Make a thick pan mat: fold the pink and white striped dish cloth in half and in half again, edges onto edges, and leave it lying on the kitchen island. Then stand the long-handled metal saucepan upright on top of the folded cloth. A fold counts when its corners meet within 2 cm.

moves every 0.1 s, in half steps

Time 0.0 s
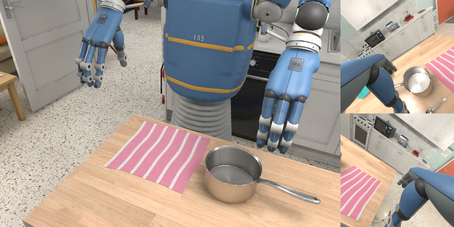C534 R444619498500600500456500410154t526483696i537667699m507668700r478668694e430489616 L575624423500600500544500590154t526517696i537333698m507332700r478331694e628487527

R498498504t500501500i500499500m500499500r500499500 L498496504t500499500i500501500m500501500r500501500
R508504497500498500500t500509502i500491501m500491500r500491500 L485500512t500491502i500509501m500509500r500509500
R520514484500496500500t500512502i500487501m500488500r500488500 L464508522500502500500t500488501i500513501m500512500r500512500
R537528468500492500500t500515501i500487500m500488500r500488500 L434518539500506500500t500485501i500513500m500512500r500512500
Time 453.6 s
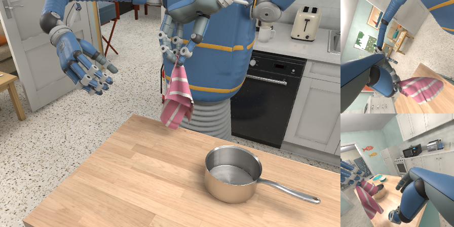C534 R445617488581559492496493400090t526517698i537633700m507633700r478634693e375574632 L507594474470588462578500438000t526437698i536416701m507420699r478419693e641495519

R515510494503510472500 L515500494492582519500e545640377
R515510494503512472500 L515502492494582523500e524638385
R516510496503510472500 L513504491496582523500e497628396
R516510496503512472500 L509504491496580523500
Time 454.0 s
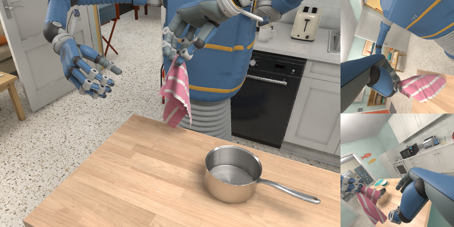C534 R448619486588546488489495401090t526517698i537633700m507633700r478634693e374580634 L508594474446581478542503409000t526437698i536416701m507420699r478419693e649515503

R518510496503510472500 L507502491494580521500
R518510496503512472500 L505502493494580521500
R518510496501510472500 L503502494494578521500
R514508499501510476500 L500502496496566517500
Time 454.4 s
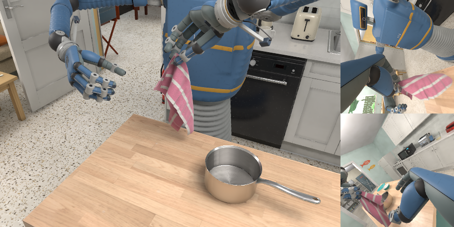C534 R450620485593532483483499402090t526517698i537633700m507633700r478634693e374587635 L508594473432573502499502400000t526437698i536416701m507420699r478420693e642528492

R512506499502506482500 L498502496495552513500
R508502501501504488500 L498500500497532506500
L498498504
hold
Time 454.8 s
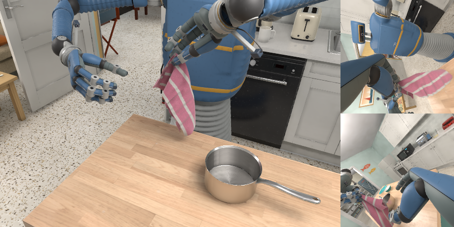C534 R451620485595526481481500402090t526517698i537633700m507633700r478634693e375591636 L508595473430571514480500402000t526437698i536416701m507420699r478420693e634533487

R502496502
hold
L502498502500498500500
hold
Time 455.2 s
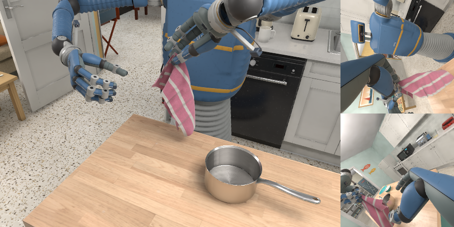C534 R451620485595526481480500402090t526517698i537633700m507633700r478634693e375591636 L508595473431571514481500402000t526437698i536416701m507420699r478420693e633533487

hold
hold
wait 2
R504496502 L504496502
R506496501
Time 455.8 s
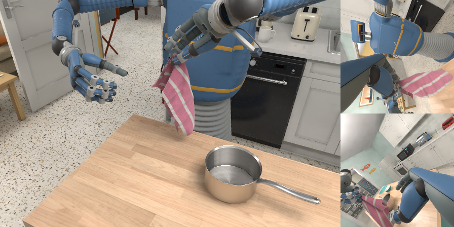C534 R451620485595526481480500402090t526517698i537633700m507633700r478634693e375591636 L508595473431571513481500402000t526437698i536416701m507420699r478420693e634533487

hold
hold
hold
hold
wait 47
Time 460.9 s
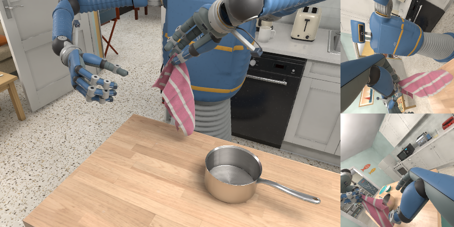C534 R452620484595526481480500402090t526517698i537633700m507633700r478634693e375591636 L508595473431571513481500402000t526437698i536416701m507420699r478420693e634533487

hold
hold
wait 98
L504500504501502508500
L506502501504502516500
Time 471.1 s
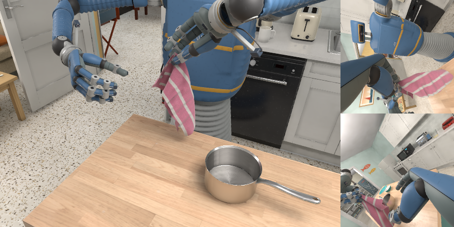C534 R452620485595526481480500402090t526517698i537633700m507633700r478634693e375591636 L508595473430570514481500402000t526437698i536416701m507420699r478420693e634533487

L510504501505500528500
L512504499508500535500
L514506499508500541500
L512508501509502543500
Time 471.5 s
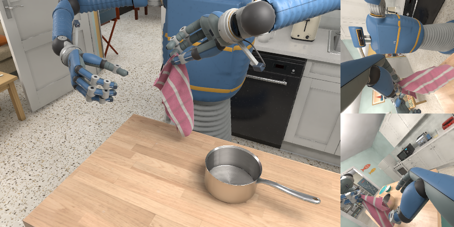C534 R452620485595526481480500402090t526517698i537633700m507633700r478634693e375591636 L508595473420558516481500402000t526437698i536416701m507420699r478419693e642540486

L510508499509502543500e543590483
L508510501508502541500e537596484
L508508499508500535500e529592485
L506506501505500528500e519578488
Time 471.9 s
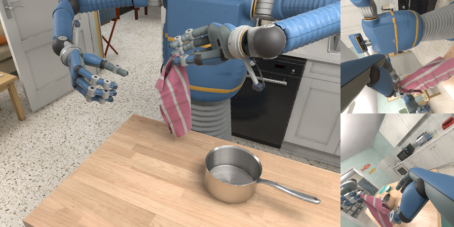C534 R452620484595526481480500402090t526517698i537633700m507633700r478634693e375591636 L508596473408536518481500402000t526437698i536415701m507420699r478420693e650554484

hold
hold
hold
L502496502
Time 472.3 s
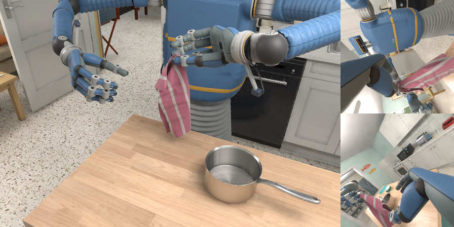C534 R452620484595526481480500402090t526517698i537633700m507633700r478634693e375591636 L509596473407531518480499402000t526437698i536415701m507420699r478420693e653559484

hold
hold
hold
hold
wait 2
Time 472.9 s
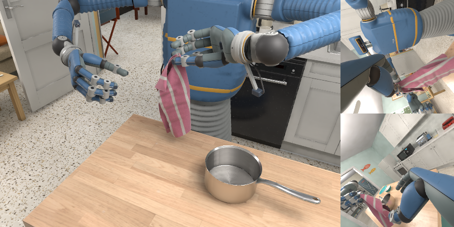C534 R452620484595526481480500402090t526517698i537633700m507633700r478634693e375591636 L509596473407531518480500402000t526437698i536415701m507420699r478420693e652559484

hold
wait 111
L500494502499500492500
L498492504498500482500
L496488504495500470500
